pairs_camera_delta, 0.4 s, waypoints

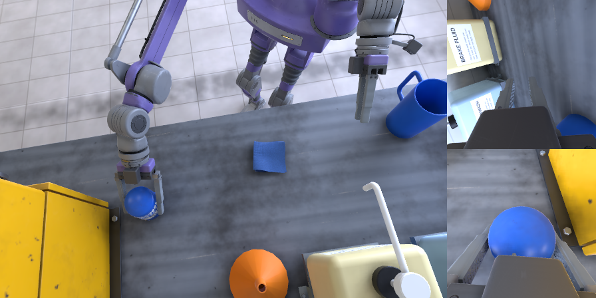R -207 154 724, 2 91 42, -100 -2 8, 80. L 327 -78 659, 3 94 35, 7 -35 93, 22. Camera 759, -7 -34 -94

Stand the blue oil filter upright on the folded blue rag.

R: position x=+0 y=+0 z=+0 grip=-12 | L: position x=+0 y=+0 z=+0
